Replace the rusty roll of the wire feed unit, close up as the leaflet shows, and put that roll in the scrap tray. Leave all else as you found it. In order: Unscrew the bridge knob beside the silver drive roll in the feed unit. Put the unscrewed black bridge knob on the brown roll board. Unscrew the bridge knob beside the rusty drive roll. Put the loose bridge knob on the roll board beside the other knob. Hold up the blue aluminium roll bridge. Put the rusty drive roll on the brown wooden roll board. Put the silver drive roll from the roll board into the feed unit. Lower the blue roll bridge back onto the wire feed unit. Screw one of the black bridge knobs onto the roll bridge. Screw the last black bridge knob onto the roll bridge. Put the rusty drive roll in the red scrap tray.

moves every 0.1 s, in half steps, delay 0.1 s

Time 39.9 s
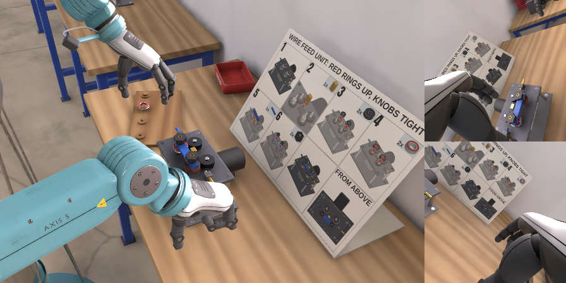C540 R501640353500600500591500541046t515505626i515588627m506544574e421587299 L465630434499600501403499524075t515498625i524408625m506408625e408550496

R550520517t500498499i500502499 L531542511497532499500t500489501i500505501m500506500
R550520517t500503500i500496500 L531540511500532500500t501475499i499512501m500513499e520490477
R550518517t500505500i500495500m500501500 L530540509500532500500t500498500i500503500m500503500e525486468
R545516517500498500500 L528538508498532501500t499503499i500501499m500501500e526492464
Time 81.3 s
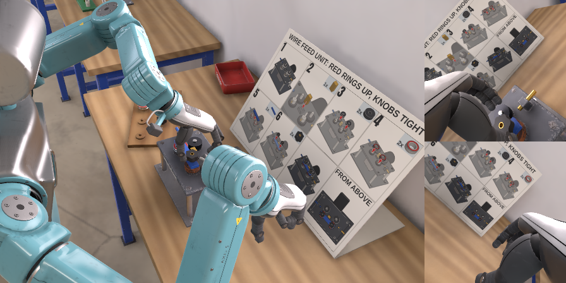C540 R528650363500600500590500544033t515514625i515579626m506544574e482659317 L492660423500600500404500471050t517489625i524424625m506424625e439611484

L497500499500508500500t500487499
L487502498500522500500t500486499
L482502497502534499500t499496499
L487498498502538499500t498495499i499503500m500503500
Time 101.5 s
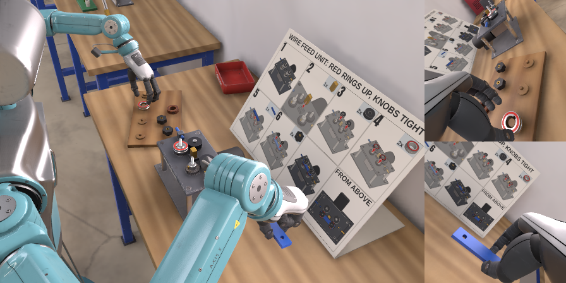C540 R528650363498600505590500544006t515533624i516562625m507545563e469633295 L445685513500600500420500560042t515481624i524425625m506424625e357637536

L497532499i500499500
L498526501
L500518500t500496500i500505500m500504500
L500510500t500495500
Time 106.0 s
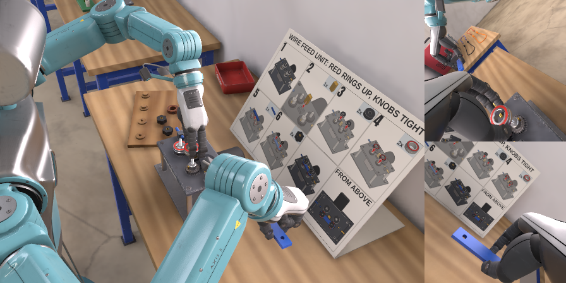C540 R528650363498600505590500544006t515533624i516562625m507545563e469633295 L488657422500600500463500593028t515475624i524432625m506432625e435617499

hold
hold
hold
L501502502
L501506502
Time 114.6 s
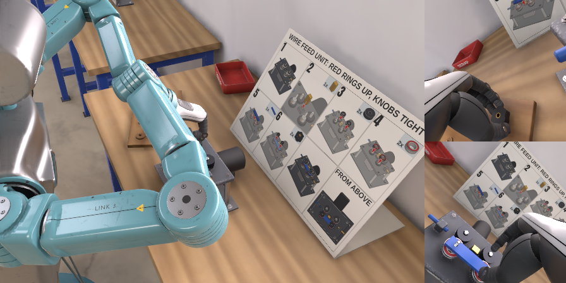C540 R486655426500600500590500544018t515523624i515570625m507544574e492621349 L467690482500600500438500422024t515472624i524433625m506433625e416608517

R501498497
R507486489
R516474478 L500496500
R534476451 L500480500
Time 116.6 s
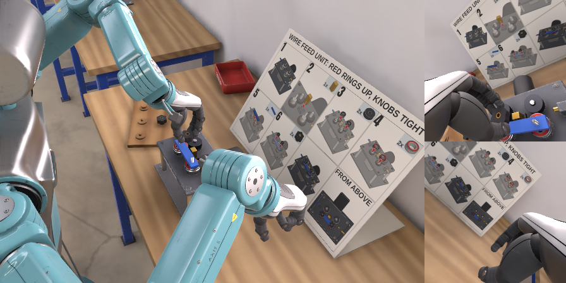C540 R528650363500600500590500544018t515523624i515570625m507544574e470632296 L487654426499600500438500422023t515472624i524434625m507434625e435596470

L514520460e528544476
L505512484e516526491
L501504496t502488497i498506498m499506498e506510498
hold
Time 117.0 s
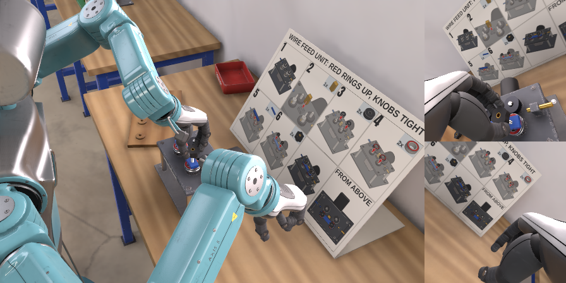C540 R528650363501600500590500544018t515523624i515570625m507544574e470632296 L488657422500600500438500422023t515472624i524434625m506434625e439602467

L500500500
hold
L498504501
L498508501
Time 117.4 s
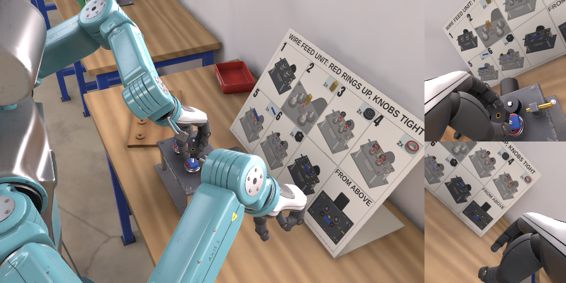C540 R528650363501600500590500544018t515523624i515570625m507544574e470632296 L488657422500600500438500422023t515472624i523433625m506434625e439602467

L498508501
L500508500
L500510500
L500510500
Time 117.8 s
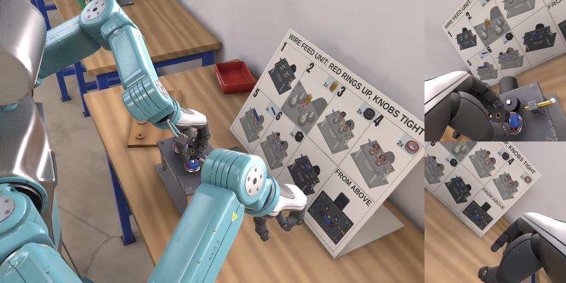C540 R528650363501600500590500544018t515523624i515570625m507544574e470632296 L488659422500600500438500422023t515472624i523434625m506434625e439603467

L500510500
L500508500
L500506500
Lt501485496i499507498m500506497
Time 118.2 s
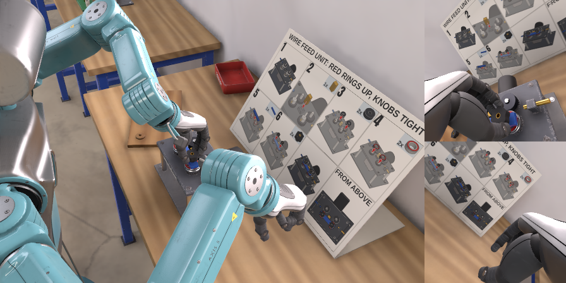C540 R528650363501600500590499544018t515523624i515570625m507544574e470632296 L488660422500600500438500422023t515472624i523434625m506434624e439604467

Lt501483495i499508498m500507497
Lt502481494i499509498m500508497
L500504500500506500500
L500504500500526500500
L500504500500552500500e500512551
L503504501501580502500
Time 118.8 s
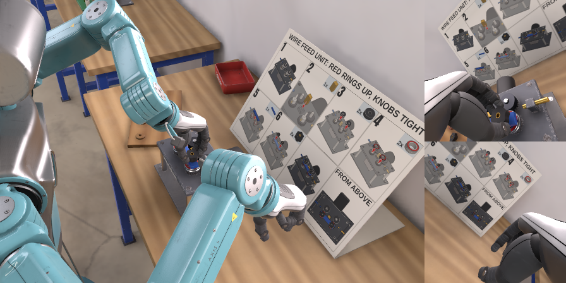C540 R528650363501600500590499544018t515523624i515570625m507544574e470632296 L488660422501600500428501430023t515472624i524434625m506434624e439604472

L503504501501592502500t501486496i499507498m500506498
L500502500500562500500t500495499i500502499m500502499
L502502499500524500500t500501500i500499500m500499500
L509502503498506501500i500498500m500498500
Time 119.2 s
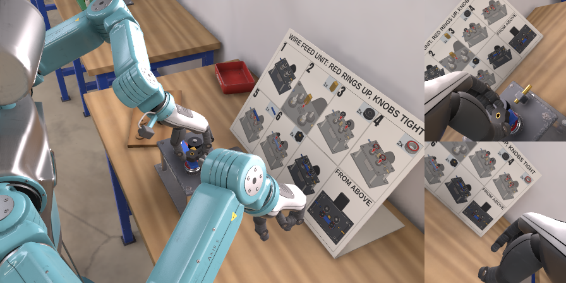C540 R528650363501600500590500544018t515523624i515570625m507544574e470632296 L488660422500600501404501472024t515473624i524434625m506434624e438607484

L518502509t500501500i500498500m500498500
L527502518t500500499i500497500m500497500
L532502527t500501499i500494500m500494500
L533502529t499499499i500493500m500493500
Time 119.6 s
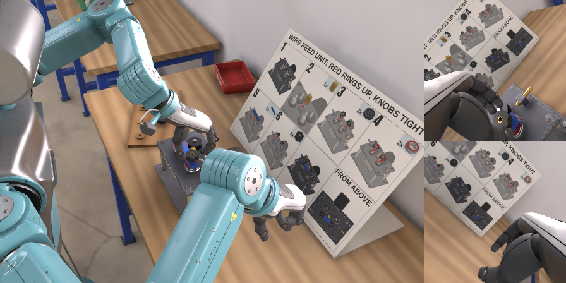C540 R528650363501600500590499544018t515523624i515570625m507544574e470632296 L491660425499600500403499474044t515488625i524430625m506430624e438608486

L531502523t500494499i500494500
L531502511t503489499
L529502499t506487500m501499501
L523500486t508488500m501499501
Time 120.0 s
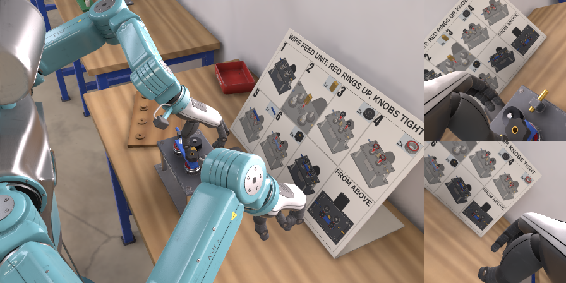C540 R528650363501600500590500544018t515523624i515570625m507544574e470632296 L497660428500600500403500474045t510485624i524424625m506424625e438610487

L517500480
L508500474t508497500
L498500473t506501501
L488500477t505504501
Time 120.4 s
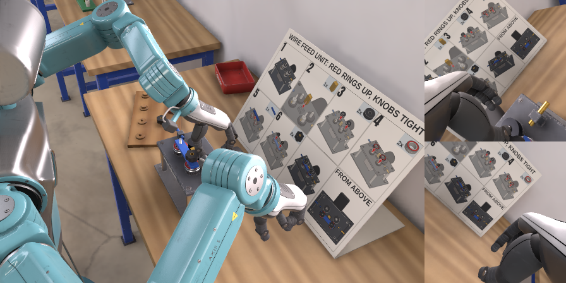C540 R528650363501600500590500544018t515523624i515570625m507544574e470632296 L500660425500600500403500474036t515475623i524424625m507424625e440610482

L481502481t503507502
L476502491t501510502
L473502501t498512502
L474504511t494513501e494492513
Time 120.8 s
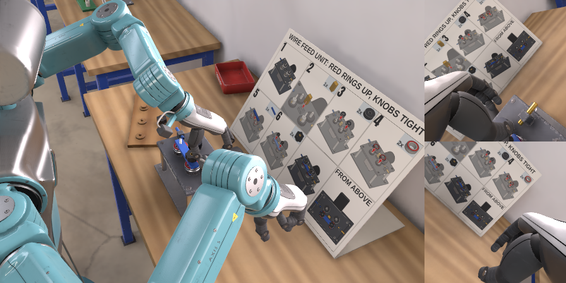C540 R528650363501600500590500544018t515523624i515570625m507544574e470632296 L496660421500600499404500474036t524474624i524424625m507424625e440610482

L481504519t491513500e490490520
L490502527t489510500
L500500532t488506500
L512500530t486498499
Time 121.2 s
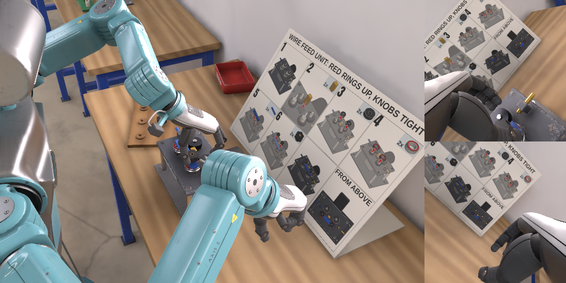C540 R528650363501600500590499544018t515523624i515570625m507544574e470632296 L493660424500600499404500474055t522493625i524424625m507424625e438609486

L520502523t488491499
L525500513t492486499
L526500502t499485500
L522500491t503486500
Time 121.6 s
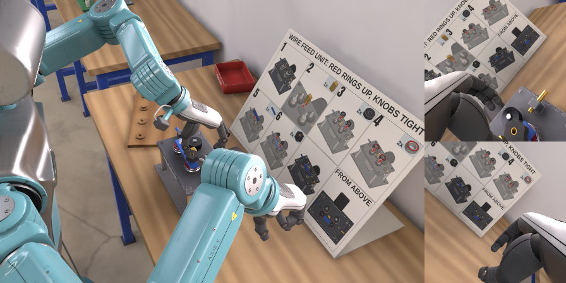C540 R528650363501600500590500544018t515523624i515570625m507544574e470632296 L496661428500600500404500474051t506490623i524424625m507424625e438610486

L517500482t506489500
L509500476t508492500
L499500473t509497501
L488502477t509502501
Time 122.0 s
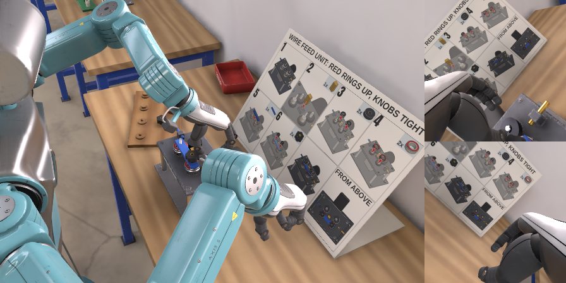C540 R528650363501600500590500544018t515523624i515570625m507544574e470632296 L499660424500600500403500474034t510473623i524424625m507424625e440610482

L481502481t508506502
L475502489t506510502
L472504497t503514502
L473504509t499517502
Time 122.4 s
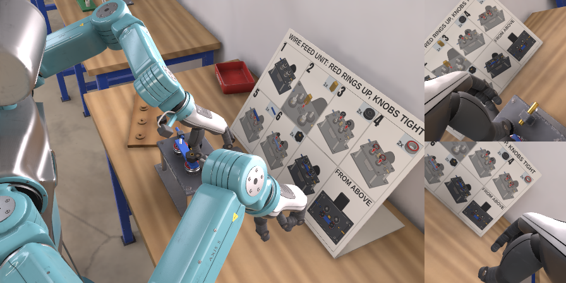C540 R528650363500600500590500544018t515523624i515570625m507544574e470632296 L497660421500600499404500474031t522470623i524424625m507424625e440610482

L479504520t494519502
L488502527t491516501
L497502530t486510500
L509502528t486502500e494498515
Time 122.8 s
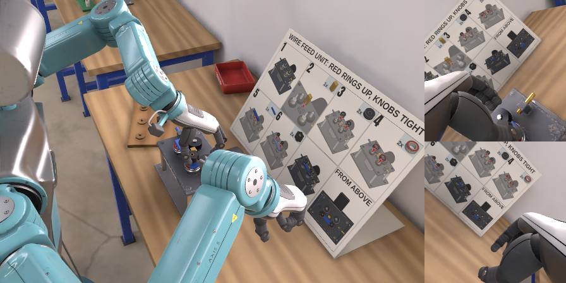C540 R528650363501600500590499544018t515523624i515570625m507544574e470632296 L493660425500600499404500474056t523495624i524424625m507424625e438610486

L520502521t487494500e497498505
L525500513t492488500
L527500504t497485500
L525500492t502484500
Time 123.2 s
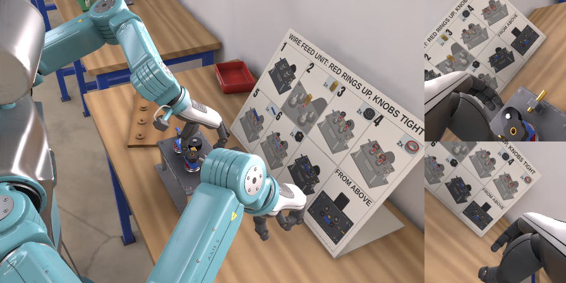C540 R528650363501600500590499544018t515523624i515570625m507544574e470632296 L497661428500600500403500474053t506492624i524424625m507424625e438610486

L519500481t506486500
L508500474t509489500
L498502473t510495500
L488502477t510500501
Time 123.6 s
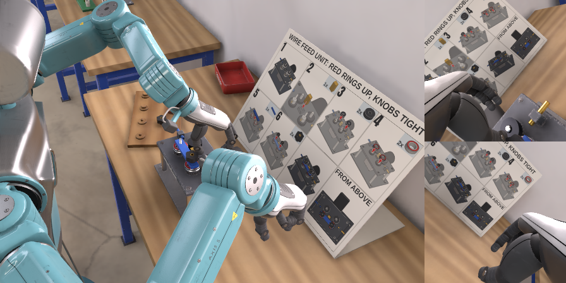C540 R528650363501600500590500544018t515523624i515570625m507544574e470632296 L500661425500600500403500474036t509475623i524424625m507424625e440610482

L481502481t509505501
L475502487t506509502
L472502497t503513502
L473504509t499516502
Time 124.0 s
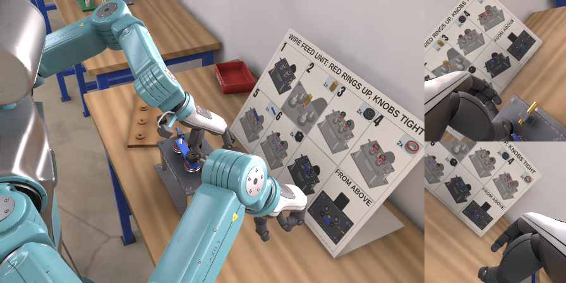C540 R528650363500600500590500544018t515523624i515570625m507544574e470632296 L496660421500600499403500474031t522470622i524424625m507424625e440610482

L479504520t494517502
L490504527t491516502
L497502530t486511501
L510502530t485502500
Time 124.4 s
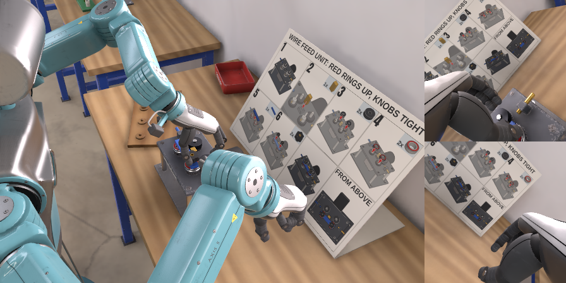C540 R528650363501600500590499544018t515523624i515570625m507544574e470632296 L493660424500600499404500474053t526492625i524424625m507424625e438610486

L518504523t487494499e496496508
L525502513t491488499e498496501
L526500502t496485500e506506492
L525498492t502485500e508506485
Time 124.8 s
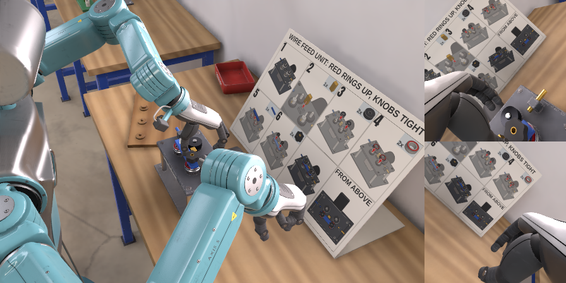C540 R528650363501600500590500544018t515523624i515570625m507544574e470632296 L496661428500600500404500474055t507494623i524424625m507424625e438610486

L520498483t506486500
L509500476t508490500
L498502473t509495500
L490502476t509500501
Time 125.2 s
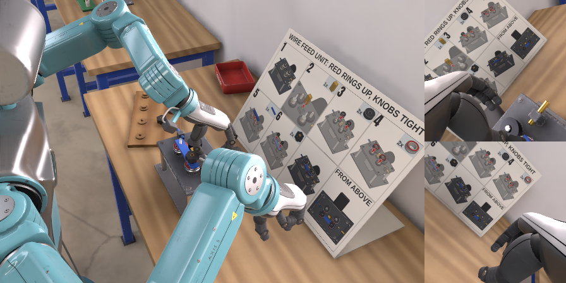C540 R528650363501600500590500544018t515523624i515570625m507544574e470632296 L499661424500600500403500474035t510474623i524424625m507424625e440610482

L481502481t508505502
L475502489t506509502
L470504497t504513502
L461504504t499516502
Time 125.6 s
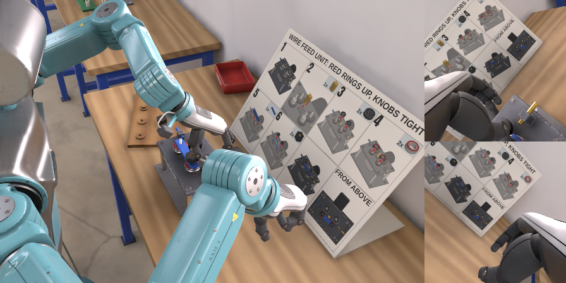C540 R528650363500600500590500544018t515523624i515570625m507544574e470632296 L497660421501600499404500474031t521470623i524424625m507424625e440610482

L455504511t494518502
L470504512t491517501
L490500508t490510500
L498500501t495499500
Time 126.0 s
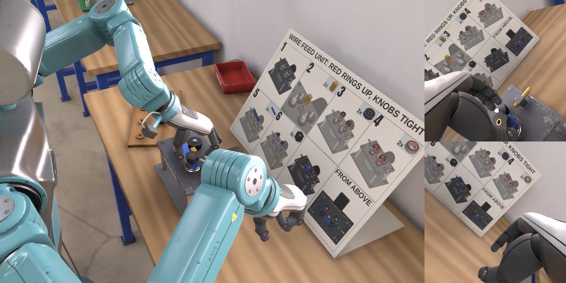C540 R528650363501600500590500544018t515523624i515570625m507544574e470632296 L490661423500600500404500474049t518488625i524424625m507424625e438609485

Lt498494500
L498500501500498500500
L498500501500484500500
L495500497500470500500t500497500i500502500m500503500e503488472
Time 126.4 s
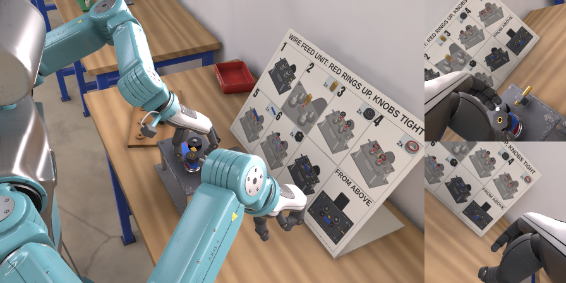C540 R528650363501600500590500544018t515523624i515570625m507544574e470632296 L490661423500600500404500472045t515484625i524424625m507424625e438609484

L492498496500464500500t500496499i500501500m500502499
L491496497500458500500t501486497i499506499m500507498
L496498499500434500500t500496500i500504500m500504500
L497500499500418500500t500498501i500504501m500504501
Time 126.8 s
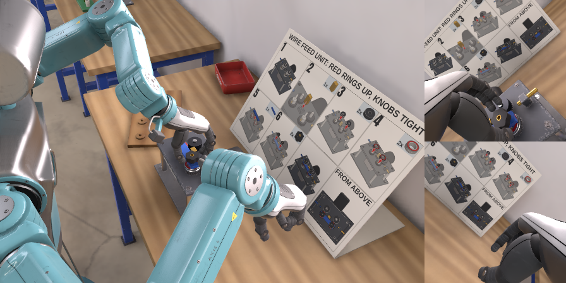C540 R528650363501600500590500544018t515523624i515570625m507544574e470632296 L488661423500600499422500438032t515476623i523428625m507429624e440607475

L499500498502442499500t500504501i501502501m500503501e506498443
L500500500i500504500m500505500
Lt500503500i500506500m500505500
L500500500500500500500i500506500m500505500
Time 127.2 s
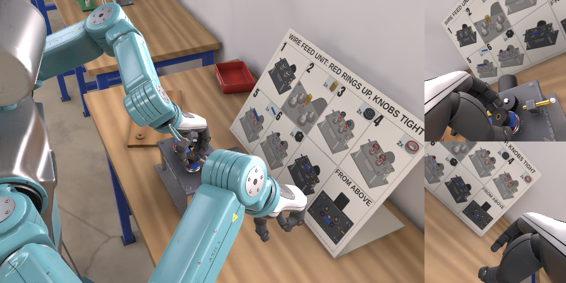C540 R528650363501600500590500544018t515523624i515570625m507544574e470632296 L488661422501600500440500420032t515479624i524432625m507433625e441607468

Li500505500m500505500
Li500506500m500500499
Lt501487498i499506498m499506497
Lt502473492i498512495m499512494
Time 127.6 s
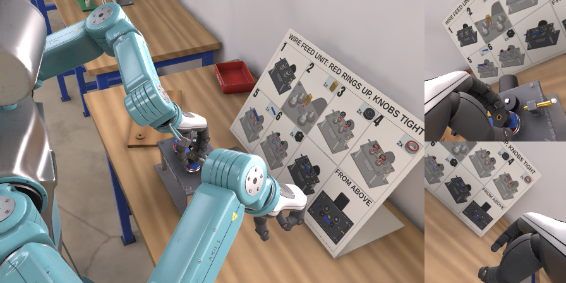C540 R528650363501600500590500544018t515523624i515570625m507544574e470632296 L488661423501600500440501420026t515478624i524437626m506436625e441607468

Lt504463486i497518492m499518492
L499500498500504500500
L499498498500518500500t503473491i497516495m499515494
L500498500500534500500t502475492i497515495m499514495
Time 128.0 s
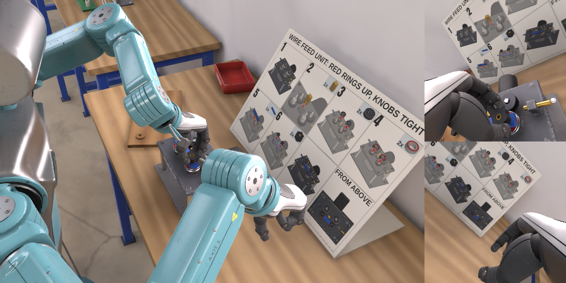C540 R528650363501600500590500544018t515523624i515570625m507544574e470632296 L488661423501600500436501423021t516474624i524437625m506437625e441607469

L500500500500554500500t502471490i497517494m500516494
L499500498500570500500t501473491i498516494m500514494
L499500498501576502500t500476492i498514495m500512494
L499500498499578503500t500475492i497515495m500513494e486510566
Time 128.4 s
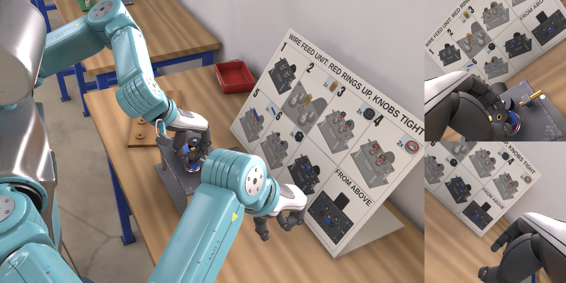C540 R528650363501600500590500544018t515523624i515570625m507544574e470632296 L488661423500600501408501460021t518474624i524437625m505438625e439608481

L499500498498578501500t499471489i497517493m500515493
L497500499500576500500t499467487i497519492m500516492
L497500499500576500500t498466486i497520492
L497500497498574501500t497466486m499516492e487530549
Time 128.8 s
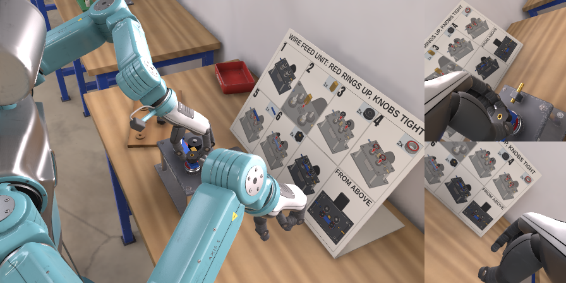C540 R528650363501600500590500544018t515523624i515570625m507544574e470632296 L488661423500600501400500507021t520474624i524437625m506439625e436612494

L497500497498556501500t495466486
L498500501500480500500
hold
hold
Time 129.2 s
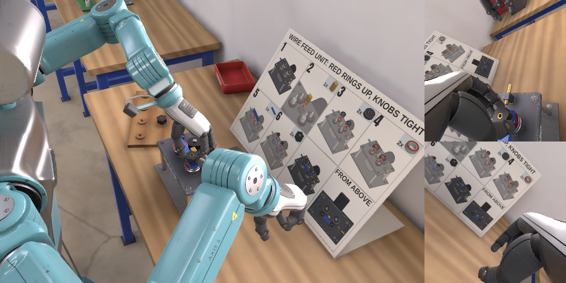C540 R528650363501600500590500544018t515523624i515570625m507544574e470632296 L488661422501600500402501519021t519474624i524437625m505439624e435613495

L501500502t495467486
hold
Lt496479493i498512496m501510496
L501498502t500496499i500502499m500502499
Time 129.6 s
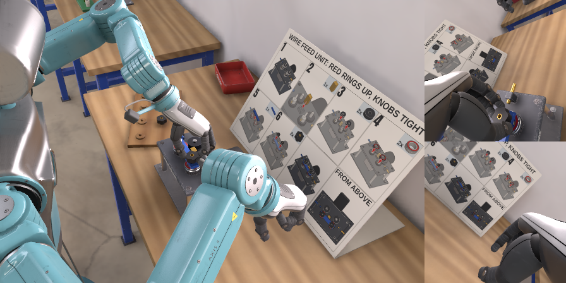C540 R528650363501600500590500544018t515523624i515570625m507544574e470632296 L488661423501600500402501518021t519474624i525437625m505439625e435613495

Lt500501500i500499500m500499500
Lt500501500i500498500m499499500
L498490501t499501500i500498500m500498500
L498476501t499502500i500498500m500498500
L498464507500496500500t498506500i499493500m500491500
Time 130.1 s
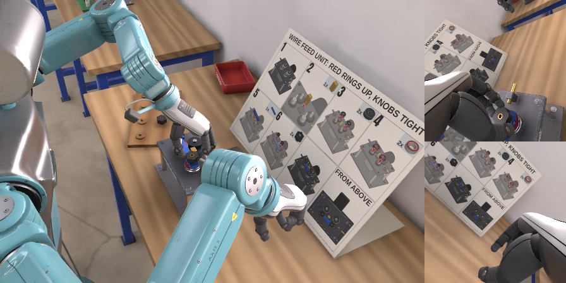C540 R528650363501600500590500544018t515523624i515570625m507544574e470632296 L488659423501600500402500518027t519477624i525433626m505436625e435612495

L492466521500488500500t497506500i499492500m501490500
L485474543500482500500t497503500
L473486570500476500500
L466496589500472500500m501499500
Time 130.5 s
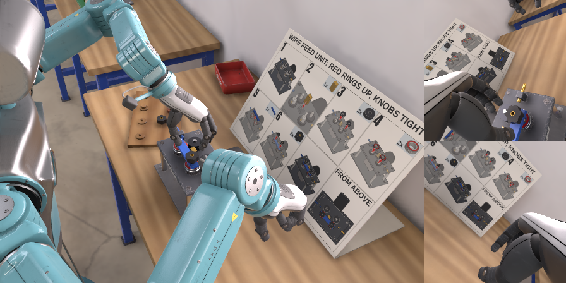C540 R528650363501600500590500544018t515523624i515570625m507544574e470632296 L485653432501600500400501506041t516482624i524426626m506426625e430609501

L464500596501472502500
L463500599501472502500e442494561
L463500599501472502500t499499501
L462500597501470502500
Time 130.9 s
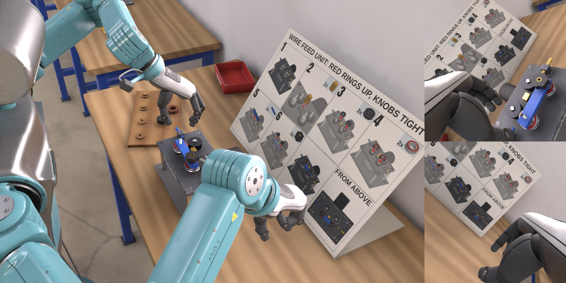C540 R528650363500600500590500544018t515523624i515570625m507544574e470632296 L478653450501600500401501488041t516481624i524425626m506426625e418608515

L462500597501470502500
L463504599502470499500
L464512596502468499500
L466524593501466502500e441520538
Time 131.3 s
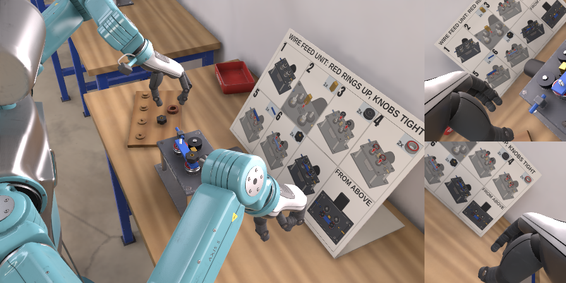C540 R528650363501600500590499544018t515523624i515570625m507544574e470632296 L470653471501600500406501466040t515481625i524425626m506426625e405612525

L468540588501464502500e447524532
L469554580501462502500e458528526
L475572565501460502500e475532519
L481584551500462500500
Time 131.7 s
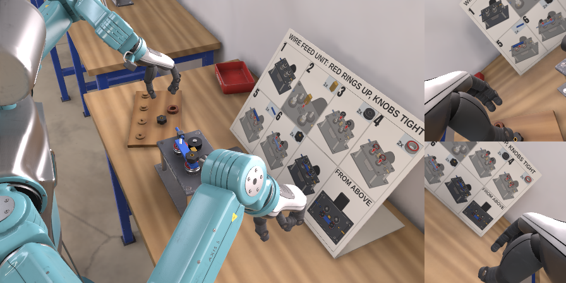C540 R528650363501600500590500544018t515523624i515570625m507544574e470632296 L463663489500600500419500442040t515481625i524425626m506426625e395618531

L488590533502466499500
L492582520503470501500
L496562508500480500500
L499540503500488500500
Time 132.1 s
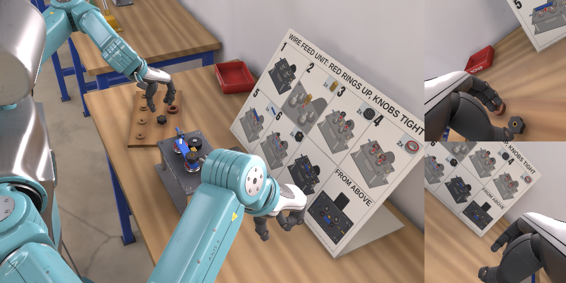C540 R528650363501600500590500544018t515523624i515570625m507544574e470632296 L461682495500600500436500423040t515480625i524425626m506426625e398626532

L500518500
hold
hold
L502512499t500499500i500501500
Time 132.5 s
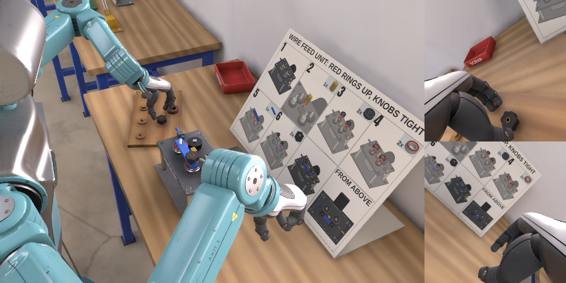C540 R528650363501600500590500544018t515523624i515570625m507544574e470632296 L461684495500600500437500422040t515480625i524425626m506426625e399627532

L504524499
L502528499e506504498
L499522498t500496500i500503500m500502501e504504499
L500512500t500494500i500506500m500505501
